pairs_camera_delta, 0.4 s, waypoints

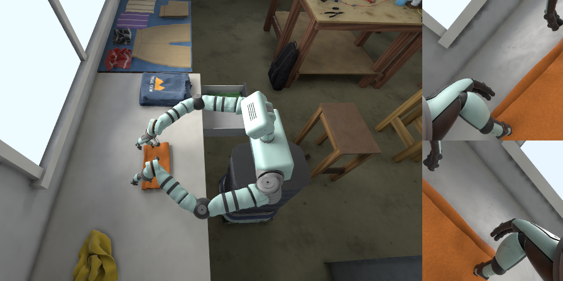R -377 41 1238, 2 52 85, -100 8 -3, 60, tips 13 3 104, 17 75 105, 4 76 105. L -360 220 1126, 2 52 85, 100 -9 3, 60, tips 13 -2 105, 18 -75 105, 3 -76 106. Base. Camera 1932, 6 -53 -85

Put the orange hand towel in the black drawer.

R: position x=+3 y=+10 z=+16 rotation rx=+0.1 ry=+1.0 rz=-0.7 grip=-1 thumb thumb_x=+0 thumb_y=+0 thumb_z=+0 index index_x=+0 index_y=+0 index_z=+0 middle middle_x=+0 middle_y=+0 middle_z=+0 | L: position x=+3 y=+10 z=+16 rotation rx=+0.1 ry=+0.9 rz=-0.6 grip=+1 thumb thumb_x=+0 thumb_y=-1 thumb_z=+0 index index_x=+0 index_y=-1 index_z=+0 middle middle_x=+0 middle_y=+0 middle_z=+0 | base forward=+0 left=+0 turn_left=+0.0
